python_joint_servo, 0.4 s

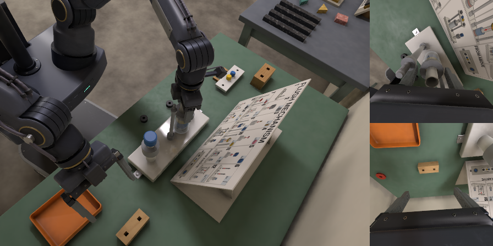R joints -31 20 -29 104 -34 29 34, 553 -228 184, 56 -8 -83, 15 99 0, 110. L joints -5 47 22 69 -35 77 -103, 564 97 140, 0 0 -100, 70 -72 0, 66. Torso joints 405. Base. Camera 714 -297 758, -17 49 -86, 86 50 11
right.servo_j([-0.540, 0.353, -0.505, 1.814, -0.586, 0.498, 0.600])
right.gripper.move(0.110)
left.servo_j([-0.085, 0.813, 0.382, 1.203, -0.615, 1.352, -1.802])
left.gripper.move(0.066)
torso.move(0.405)
base.move(0.000, 0.000, 0.000)

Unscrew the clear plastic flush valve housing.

right.servo_j([-0.541, 0.352, -0.506, 1.815, -0.588, 0.499, 0.601])
left.servo_j([-0.064, 0.820, 0.424, 1.201, -0.645, 1.368, -2.033])
left.gripper.move(0.050)
